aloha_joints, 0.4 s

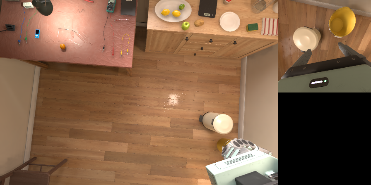R joints 55 8 -17 17 -31 -31 -42, 529 -258 651, 0 0 -100, 0 -100 0, 110. Torso joints 378. Base. Camera -358 527 2251, 1 5 -100, 95 -31 0
[0.951, 0.132, -0.299, 0.294, -0.547, -0.545, -0.732, 1.00, 0.378, 0.000, 0.000, 0.000]

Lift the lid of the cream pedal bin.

[0.952, 0.131, -0.303, 0.298, -0.555, -0.548, -0.739, 1.00, 0.333, 0.000, 0.000, 0.000]
